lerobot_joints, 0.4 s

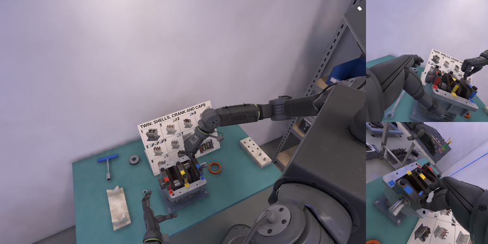R joints 35 30 -58 95 60 -57 -27, 464 -32 225, 0 0 -100, 30 96 0, 0, tips 4 33 104, 22 47 105, 5 38 59, -9 35 52, -18 34 47. L joints 37 63 -97 90 56 42 67, 416 206 227, 13 -92 -36, -98 -7 -20, 81, tips 12 25 95, 18 -104 95, 3 -104 96, -10 -104 93, -24 -101 75. Torso joints 936. Base. Camera 138 363 976, 48 -50 -72, -75 -66 -4
{"right_j1.pos": 35.0, "right_j2.pos": 29.8, "right_j3.pos": -57.6, "right_j4.pos": 94.6, "right_j5.pos": 60.3, "right_j6.pos": -57.2, "right_j7.pos": -27.0, "right_grip.pos": 0, "right_thumb_x.pos": 4.2, "right_thumb_y.pos": 33.1, "right_thumb_z.pos": 104.2, "right_index_x.pos": 21.6, "right_index_y.pos": 47.5, "right_index_z.pos": 104.9, "right_middle_x.pos": 5.4, "right_middle_y.pos": 37.5, "right_middle_z.pos": 58.7, "right_ring_x.pos": -8.6, "right_ring_y.pos": 34.7, "right_ring_z.pos": 51.9, "right_little_x.pos": -18.3, "right_little_y.pos": 33.8, "right_little_z.pos": 47.3, "left_j1.pos": 36.6, "left_j2.pos": 62.7, "left_j3.pos": -97.4, "left_j4.pos": 89.5, "left_j5.pos": 56.2, "left_j6.pos": 42.4, "left_j7.pos": 66.5, "left_grip.pos": 100, "left_thumb_x.pos": 12.4, "left_thumb_y.pos": 25.1, "left_thumb_z.pos": 95.0, "left_index_x.pos": 17.6, "left_index_y.pos": -103.5, "left_index_z.pos": 95.3, "left_middle_x.pos": 3.4, "left_middle_y.pos": -103.9, "left_middle_z.pos": 96.2, "left_ring_x.pos": -10.4, "left_ring_y.pos": -104.5, "left_ring_z.pos": 92.8, "left_little_x.pos": -24.4, "left_little_y.pos": -100.7, "left_little_z.pos": 75.2, "t1.pos": 935.9, "forward.pos": 0.0, "left.pos": 0.0, "turn_left.pos": 0.0}

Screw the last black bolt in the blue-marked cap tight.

{"right_j1.pos": 35.0, "right_j2.pos": 29.8, "right_j3.pos": -57.6, "right_j4.pos": 94.6, "right_j5.pos": 60.3, "right_j6.pos": -57.2, "right_j7.pos": -27.0, "right_grip.pos": 0, "right_thumb_x.pos": 14.2, "right_thumb_y.pos": 39.1, "right_thumb_z.pos": 102.2, "right_index_x.pos": 16.9, "right_index_y.pos": 40.6, "right_index_z.pos": 101.9, "right_middle_x.pos": 5.4, "right_middle_y.pos": 37.5, "right_middle_z.pos": 57.8, "right_ring_x.pos": -8.6, "right_ring_y.pos": 35.2, "right_ring_z.pos": 51.5, "right_little_x.pos": -18.1, "right_little_y.pos": 33.8, "right_little_z.pos": 47.4, "left_j1.pos": 36.6, "left_j2.pos": 62.7, "left_j3.pos": -97.4, "left_j4.pos": 89.5, "left_j5.pos": 56.2, "left_j6.pos": 42.4, "left_j7.pos": 66.5, "left_grip.pos": 100, "left_thumb_x.pos": 12.9, "left_thumb_y.pos": 25.8, "left_thumb_z.pos": 94.0, "left_index_x.pos": 17.5, "left_index_y.pos": -103.8, "left_index_z.pos": 94.8, "left_middle_x.pos": 3.5, "left_middle_y.pos": -104.7, "left_middle_z.pos": 96.4, "left_ring_x.pos": -10.4, "left_ring_y.pos": -104.5, "left_ring_z.pos": 92.8, "left_little_x.pos": -24.3, "left_little_y.pos": -100.3, "left_little_z.pos": 75.8, "t1.pos": 935.9, "forward.pos": 0.0, "left.pos": 0.0, "turn_left.pos": 0.0}
